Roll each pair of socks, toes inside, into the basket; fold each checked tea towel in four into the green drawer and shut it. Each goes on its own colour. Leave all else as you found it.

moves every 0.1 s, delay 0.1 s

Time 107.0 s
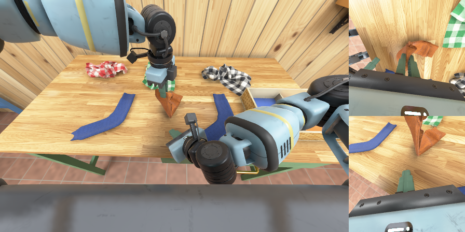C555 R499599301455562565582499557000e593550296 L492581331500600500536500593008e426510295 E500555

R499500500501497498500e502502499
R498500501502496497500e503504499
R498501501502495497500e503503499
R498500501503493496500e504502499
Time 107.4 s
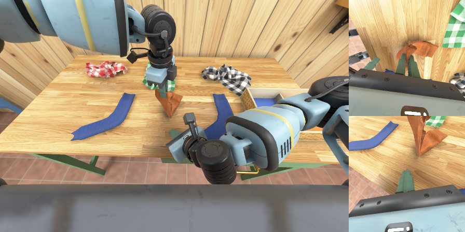C555 R499599301454562564579496561000e594551296 L492581331500600500536500593008e426510295 E500555

R497500501504492496500e505502498
R497500501504491495500e505503497
R497500502505490494500e505503497
R497500502505489494500e506504497
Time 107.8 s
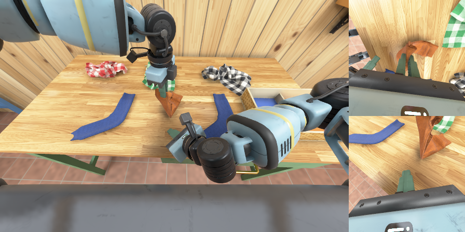C555 R497599302451561562571487569000e596552295 L492580331500600500536500593008e426510295 E500555

R496499502506488494500e506504497
R496499503507488493500e506504497
R496499503508487493500e506504496
R496499503509486493500e508505495
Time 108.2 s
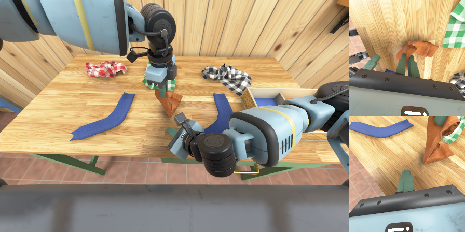C555 R496598303447561559556474578000e598553293 L492580331500600500536500593008e426509295 E500555

R496499503510485493500e508506495
R496498504511484493500e508505495
R496498504512484493500e509505495
R497497504513484492500e509505494
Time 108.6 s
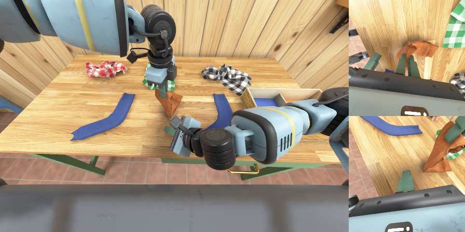C555 R494598304440559555534457583000e602555291 L492580331500600500536500593008e426510295 E500555

R497496505514483492500e509505494
R497496505515483493500e509505494
R498496505515483493500e510506494
R499494506517483493500e510505493
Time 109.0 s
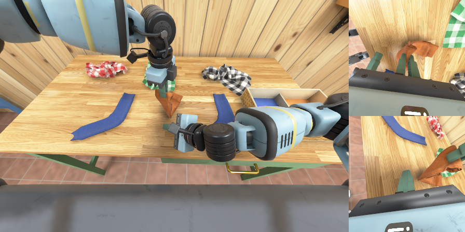C555 R493596306434555551507437578000e605557289 L492581331500600500536500593008e426510295 E500555

R499495507518483493500e510505492
R500494507519483493500e509505492
R500494506520484493500e509505492
R502494507521484493500e509505492
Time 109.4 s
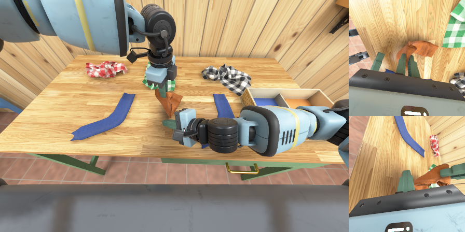C555 R492594309427550547482420557000e609559286 L492580331500600500536500593008e426510295 E500555

R502493508522485494500e510505492
R503493507522486494500e509505492
R503491507523486494500e509504492
R504493508523486494500e509504492
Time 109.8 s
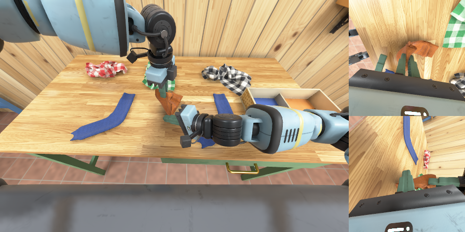C555 R493591312421542544464409522000e613561283 L492580331500600500536500593008e426510295 E500555

R505493508523487494500e509504492
R506492507524489494500e509503491
R506492507524490495500e508503491
R507492507524490495500e508503491
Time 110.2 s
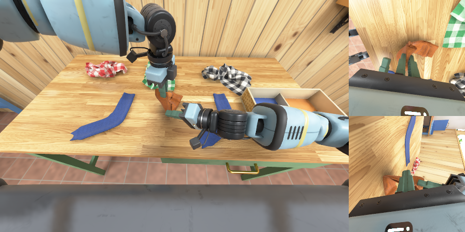C555 R495587316416534542455412482000e617563279 L492580331500600500536500593008e426510295 E500555

R508493507524490495500e508504492
R508492507524491495500e508503492
R508492507523493495500e507502492
R508491506523494495500e506502492
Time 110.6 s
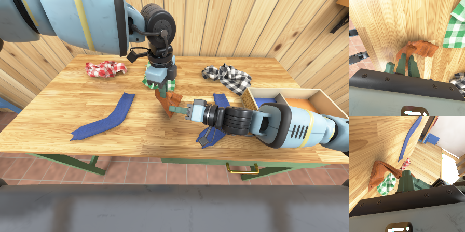C555 R498584319412526540454429446000e621564275 L492580331500600500536500593008e426510295 E500555

R508494505522494496500e506502492
R508493506521495496500e506502493
R508493505520496496500e506502494
R508494504519496496500e506502494
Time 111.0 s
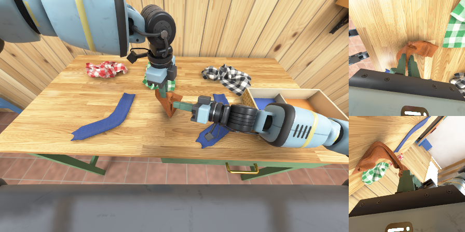C555 R502581321410518540456454423000e623565272 L492581331500600500536500593008e426510295 E500555

R508494504518496496500e505501494
R508494504517497497500e504500494
R508495504516498497500e504501494
R507496503514498497500
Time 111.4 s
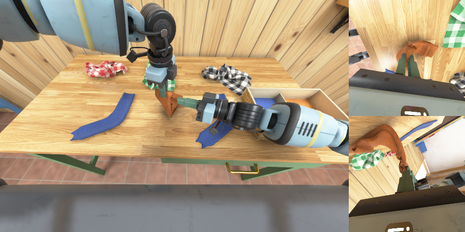C555 R505578323409512539459480411000e626565270 L492580331500600500536500593008e426510295 E500555

R505496502513498498500
R505496502512499498500
R505497502510499498500
R504497502508499499500
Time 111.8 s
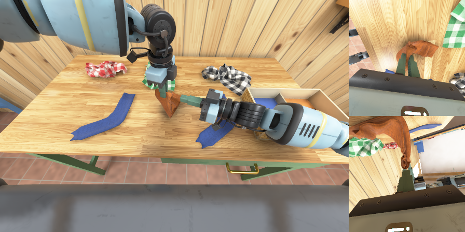C555 R508576324408508539461500408000e627565268 L492580331500600500536500593008e426510295 E500555

R503498502506500499500
R502499501504500499500
R502499500503500499500
hold
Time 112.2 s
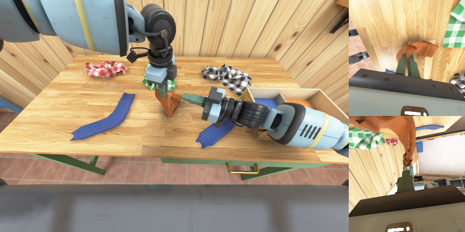C555 R510575325408506539462510408000e628565267 L492580331500600500536500593008e426510295 E500555

hold
hold
R497501501500500501515
R494503502500500500529
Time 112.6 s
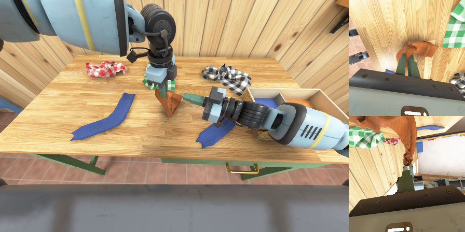C555 R510575325408506539462511408000e628565267 L492580331500600500536500593008e426510295 E500555

R493504503
R493504503500500500526
R493503502
R492502501
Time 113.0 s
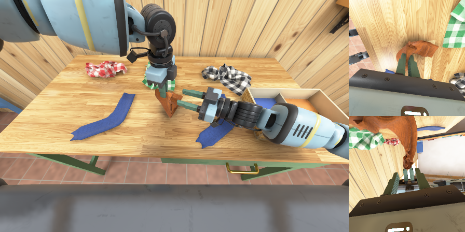C555 R507577326408505539462511408044e626567268 L492580331500600500536500593008e426510295 E500555

R491502502500499500500
R490502503499499501500
R489502504499499501500
R488502505499498501500
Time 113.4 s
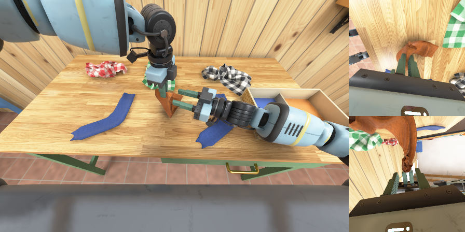C555 R503577327408505538463510408044e623569271 L492580331500600500536500593008e426510295 E500555

R488501505499498501500
R487501504499499502500
R488502503499499501500
R489502504499499501500
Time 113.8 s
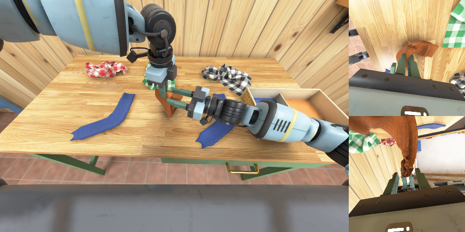C555 R497578329407503536465507407044e618570275 L492580331500600500536500593008e426510295 E500555

R493500503
hold
hold
hold
R501500501500500500491
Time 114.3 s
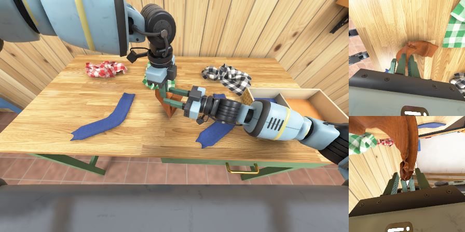C555 R495578330406503535465507406044e615571277 L492580331500600500536500593008e426510295 E500555

R502500501500500500481
hold
R501500500
R501500500500500500490
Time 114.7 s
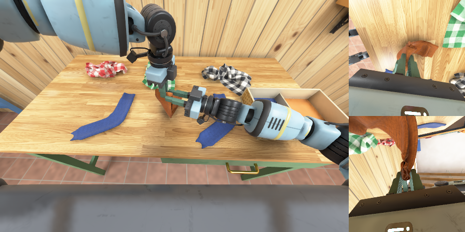C555 R495578330406503535465507406025e616571277 L492580331500600500536500593008e426510295 E500555

hold
R500500500500499500497
hold
R500500500500500500500
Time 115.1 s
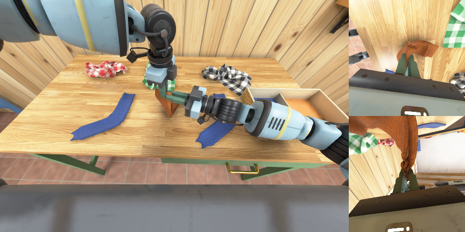C555 R495578330406503535466507406012e616570277 L492580331500600500536500593008e426510295 E500555

hold
R500500499500500500494
hold
hold
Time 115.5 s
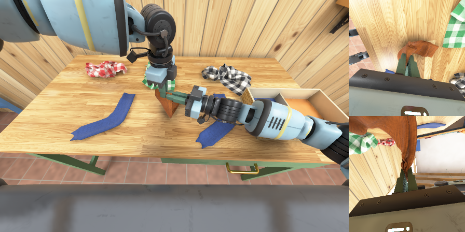C555 R496578330406503535466507406007e616570277 L492580331500600500536500593008e426510295 E500555

hold
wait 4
L500500501501500500508
L499500501
L499500500
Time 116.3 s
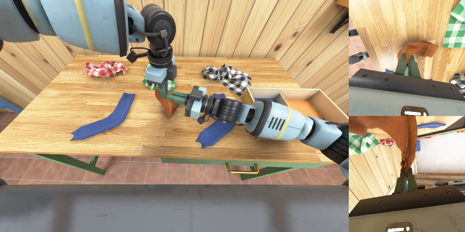C555 R495578330406503535466507406007e616570277 L492580331500600500536500593016e426510295 E500555

hold
L500500500500500500510
hold
hold
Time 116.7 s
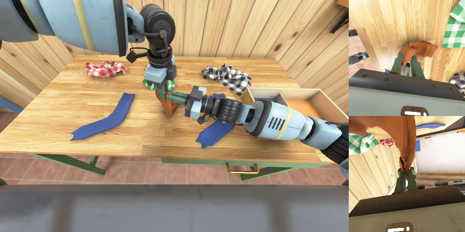C555 R495578330406503534466507406007e616570277 L492580331500600501536499593026e426509295 E500555

hold
L499499500500500500510
L499497500
L498493500500500500507
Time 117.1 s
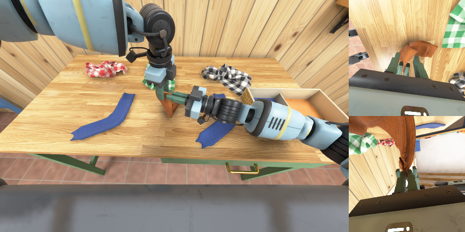C555 R495578330406503534466507406007e616570277 L492580331500600501536499593036e425509295 E500555

L497488500
L496483501500500500507
L495481502
L493482503499500500505
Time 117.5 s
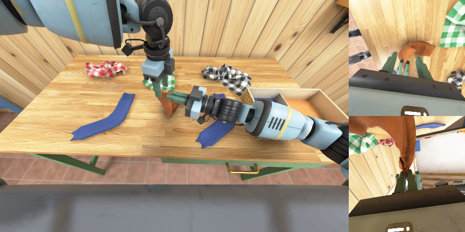C555 R495578330406503534466507406007e616570277 L490574332500600501536499593050e424507294 E500555

L492484504
L491485504500500501505
L491485504
L493488503500500500500
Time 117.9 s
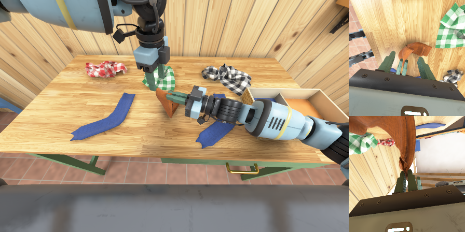C555 R495578330406503534466507406007e616570277 L487567333500600500536500593060e422505292 E500555

hold
L499499500
hold
hold
R500500500488501505500
